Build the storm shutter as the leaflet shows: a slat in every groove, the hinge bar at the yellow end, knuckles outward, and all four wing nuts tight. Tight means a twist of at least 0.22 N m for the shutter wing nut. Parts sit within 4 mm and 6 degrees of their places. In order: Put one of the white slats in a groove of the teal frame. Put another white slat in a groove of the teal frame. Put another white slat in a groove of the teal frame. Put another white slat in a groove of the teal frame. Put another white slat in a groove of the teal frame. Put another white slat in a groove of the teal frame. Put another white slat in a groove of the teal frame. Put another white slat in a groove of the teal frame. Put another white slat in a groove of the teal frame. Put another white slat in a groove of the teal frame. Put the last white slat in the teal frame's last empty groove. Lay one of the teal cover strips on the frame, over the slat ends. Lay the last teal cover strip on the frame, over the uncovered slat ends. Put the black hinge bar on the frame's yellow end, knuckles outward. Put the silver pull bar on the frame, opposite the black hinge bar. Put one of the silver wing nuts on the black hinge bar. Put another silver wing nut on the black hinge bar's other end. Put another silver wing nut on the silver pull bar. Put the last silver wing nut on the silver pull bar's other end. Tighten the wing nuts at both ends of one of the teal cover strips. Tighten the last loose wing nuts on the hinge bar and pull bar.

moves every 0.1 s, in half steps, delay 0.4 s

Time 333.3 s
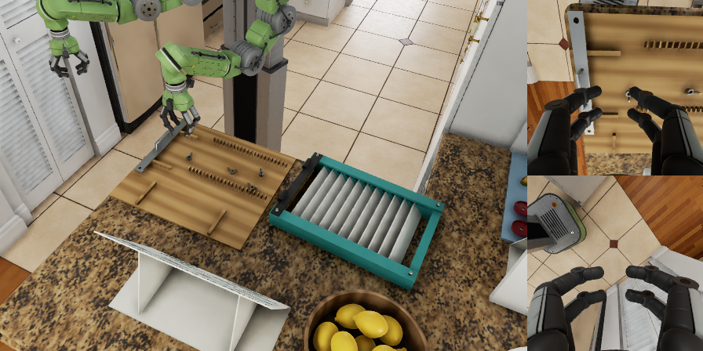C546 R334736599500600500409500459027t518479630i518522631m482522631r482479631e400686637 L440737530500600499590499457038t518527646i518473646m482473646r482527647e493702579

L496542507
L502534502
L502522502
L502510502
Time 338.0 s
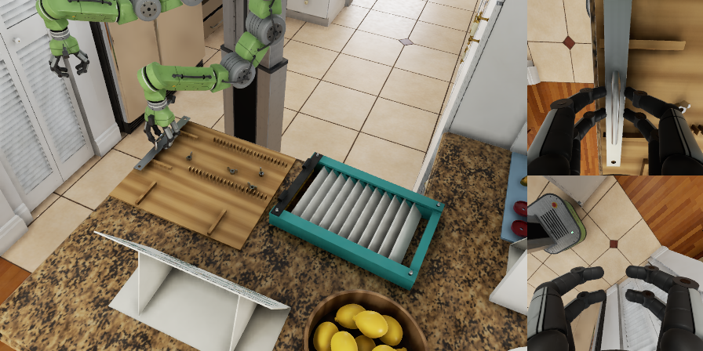C546 R334736599500600500409500459027t518479630i518522631m482522631r482479631e400686637 L424756533499600500591501458022t518519645i518481645m482481646r482519646e485713576

L500482500500500498500m500528487e495478497
L500490500r500472487
hold
hold
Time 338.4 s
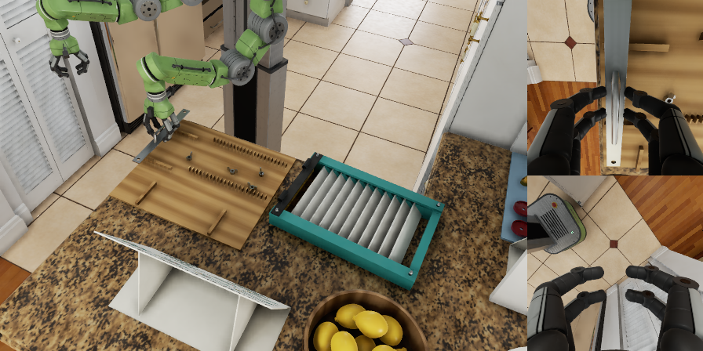C546 R334736599500600500409500459027t518479630i518522631m482522631r482479631e400686637 L424748533499600500591501458022t518519645i518481645m482481646r482519646e485709576

L502484500
L502468500e498472498
L502454502e498460500
L504450503e498458498
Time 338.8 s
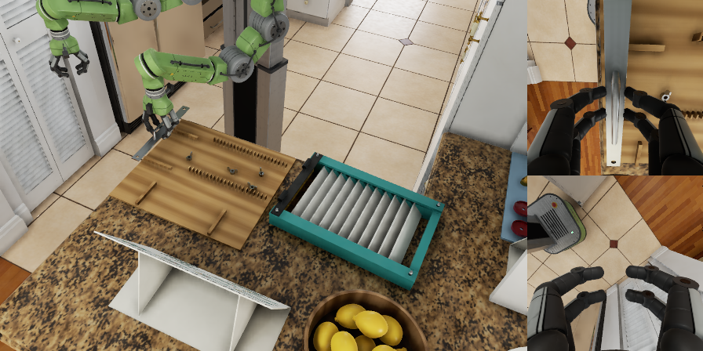C546 R334736599500600500409500459027t518479630i518522631m482522631r482479631e400686637 L424746533500600500591500458022t518519645i518481645m482481646r482519646e484706576

L504458501e496464497
L502472498e496474497
L502486498
L502494500
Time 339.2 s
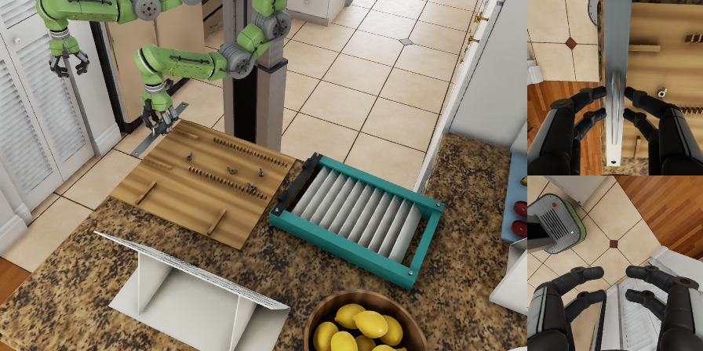C546 R334736599500600500409500459027t518479630i518522631m482522631r482479631e400686637 L424740533500600500591500457022t518519645i518481645m482481646r482519646e484702576

hold
hold
hold
B499505502
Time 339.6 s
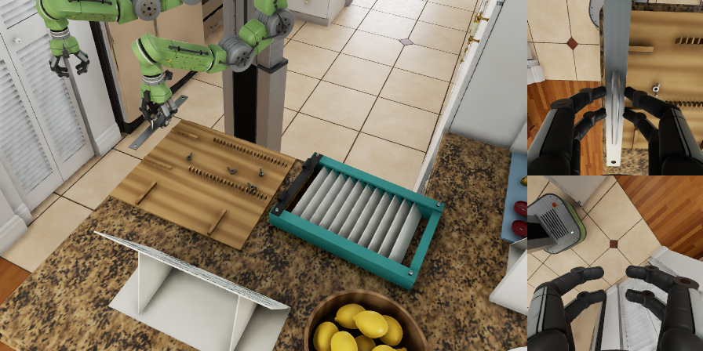C546 R334736599500600500409500459027t518479630i518522631m482522631r482479631e400686637 L424734533500600500591500458022t518519645i518481645m482481646r482519646e484696575

B498513506
B497523510
B496532513
B494541517
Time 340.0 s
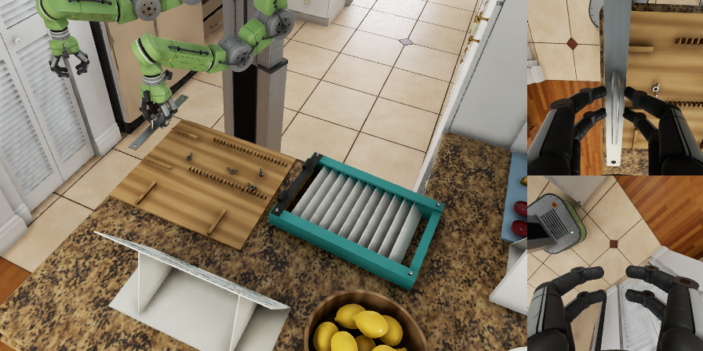C546 R334737599500600500409500459027t518479630i518522631m482522631r482479631e401686637 L425734533500600500591500458022t518519645i518481645m482481646r482519646e484696575

B493549520
B492554523
B491558524
B490562526
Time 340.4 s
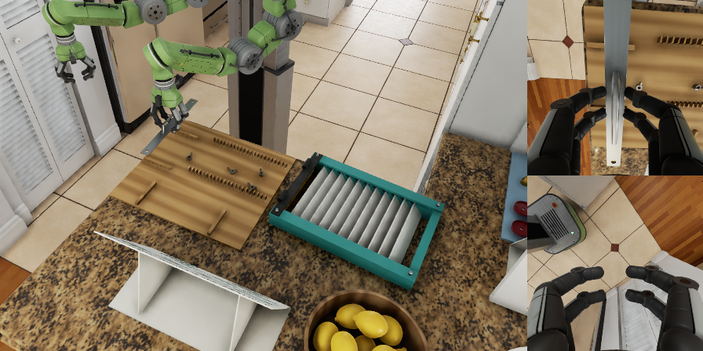C546 R346737586500600500411500455027t518479630i518522631m482522631r482479631e412686627 L440734524500600500592500461022t518519645i518481645m482481646r482519646e498696568

B490564527
B490564527
B491562526
B491559525
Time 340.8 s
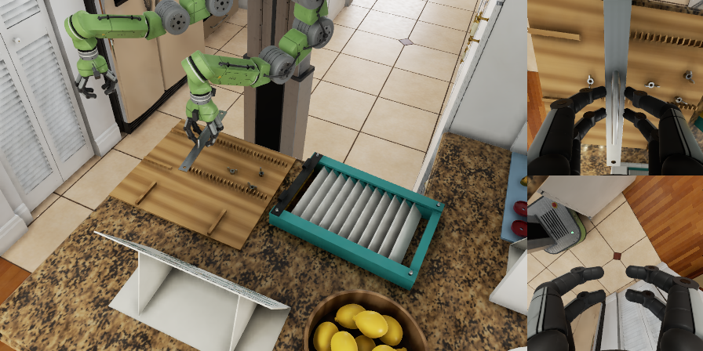C546 R369736567500600500413500450027t518479630i518522631m482522631r482479631e428686614 L466734510500600500594500467022t518519645i518481645m482481646r482519646e517696560

B492555524
B492550521
B494543518
B495535515
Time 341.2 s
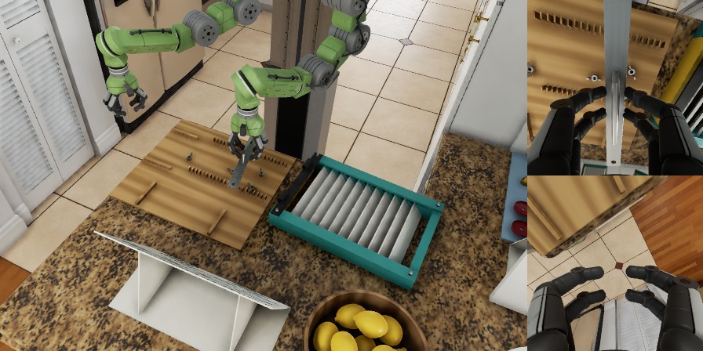C546 R403736542500600500418500442027t518479630i518522631m482522631r482479631e460686592 L504734494500600500597500476022t518519645i518481645m482481646r482519646e554696547

B496526511
B497517507
hold
hold
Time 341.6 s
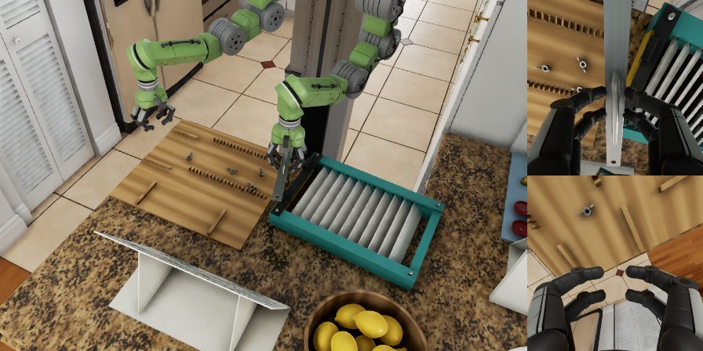C546 R423736529500600500421500438027t518479630i518522631m482522631r482479631e476686583 L527734486499600500598501481022t518519645i518481645m482481646r482519646e572696542

hold
hold
hold
hold
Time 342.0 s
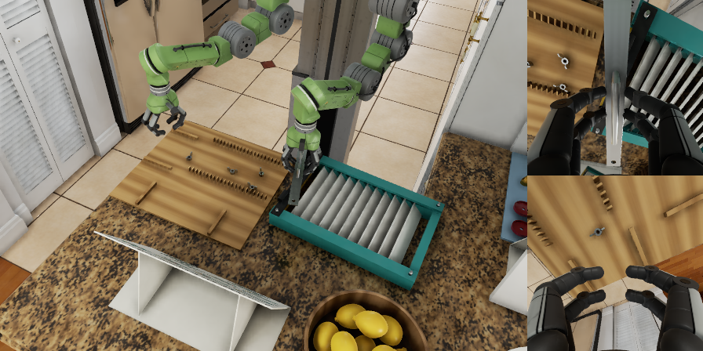C546 R430736525500600500423500437027t518479630i518522631m482522631r482479631e484686579 L535734484499600500598501482022t518519645i518481645m482481646r482519646e580696540

L520494496
L531494491500504500500e512486504
L546496483500506500500e520478505
L563500476500508500500e524482505
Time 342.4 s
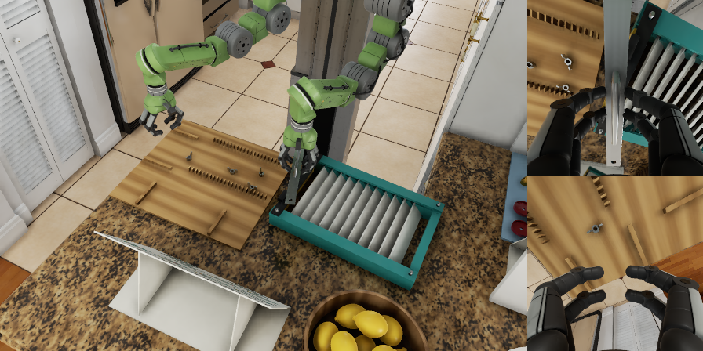C546 R428737525500600500422500437027t518479630i518522631m482522631r482479631e483686579 L533734484500600500598500482022t518519645i518481645m482481646r482519646e580696540

L585500468500510500500
L604500462500510500500
L613502458498512499500
L615506457499512497500
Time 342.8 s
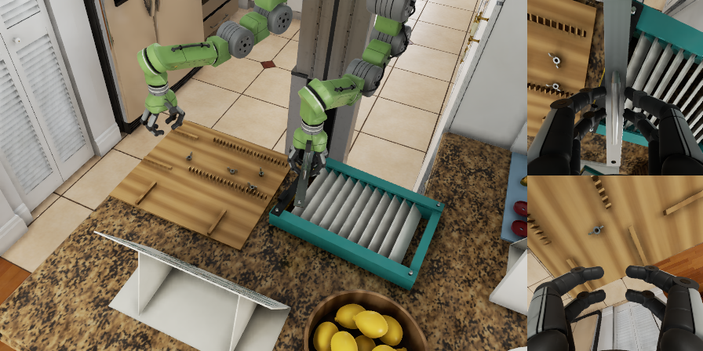C546 R429736525500600500423500437027t518479630i518522631m482522631r482479631e484686579 L541733481500600500598500479022t518519645i518481645m482481646r482519646e583693541

L615504452499512497500
L613502451500512500500
L615500448498514499500
L617500449499514497500
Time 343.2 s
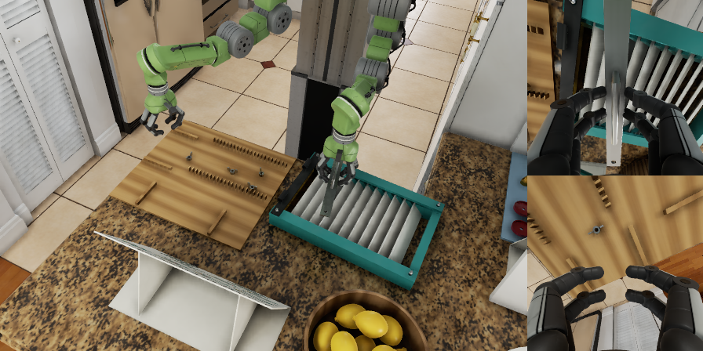C546 R429736525500600500422500437027t518479630i518522631m482522631r482479631e483686579 L563734472499600500596501471022t518519645i518481645m482481646r482519646e589692542

L615500452499512497500
L610500458499512497500e527482460
L602502461499512497500e529482459
L594502464498510499500
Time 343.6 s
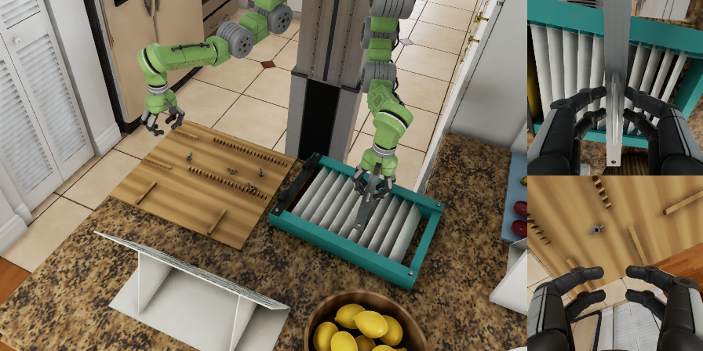C546 R429736525500600500422500437027t518479630i518522631m482522631r482479631e483686579 L588735461499600500592501462022t518519645i518481645m482481646r482519646e593690537

L579504470498508499500
L562508479499508497500
L540518486
L523528494496502498500
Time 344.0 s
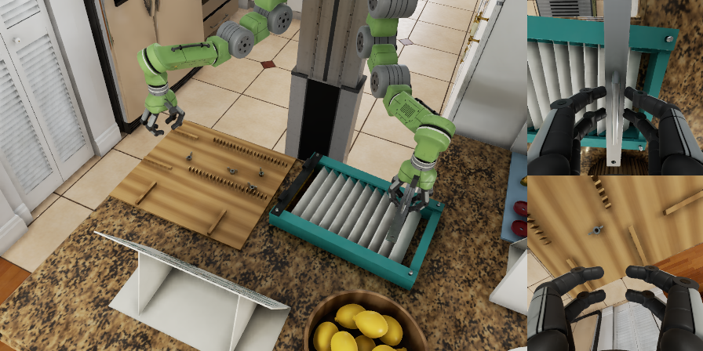C546 R429736525500600500422500437027t518479630i518522631m482522631r482479631e483686579 L610736452499600501589501454022t518519645i518481645m482481646r482519646e600687528

L509528500t500483493i500526489m500529486r500472486
L501520503
L499508502
hold
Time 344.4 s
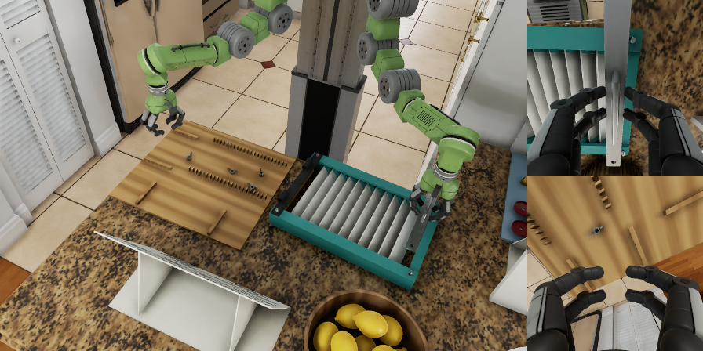C546 R429736525500600500422500437027t518479630i518522631m482522631r482479631e484686579 L622739447499600501587501450022t518519645i518481645m482481646r482519646e605686522

L499498502
hold
hold
hold
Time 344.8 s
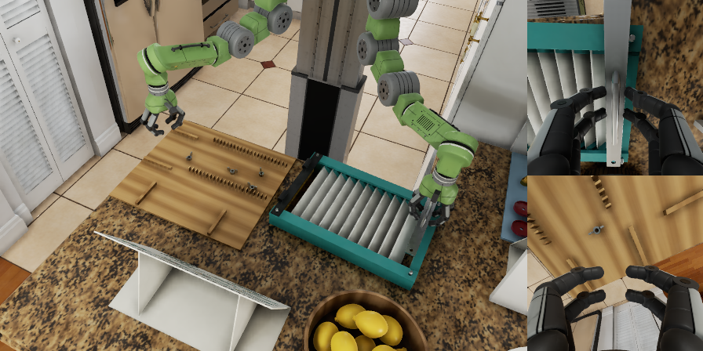C546 R429736525500600500422500437027t518479630i518522631m482522631r482479631e484686579 L623743447500600500586500450022t518519645i518481645m482481646r482519646e605689522

L498498504
L497500505
L498500504
hold
L499498502
hold
L498498499
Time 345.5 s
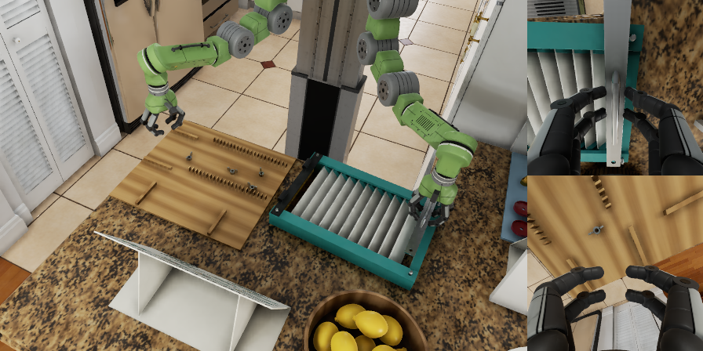C546 R429736525500600500422500437027t518479630i518522631m482522631r482479631e484686579 L623743447500600500586500450022t518519645i518481645m482481646r482519646e605689522

L500498487502500501500
L499498475503500499500
L497500465
L497502461501502498500
L499500462503502499500
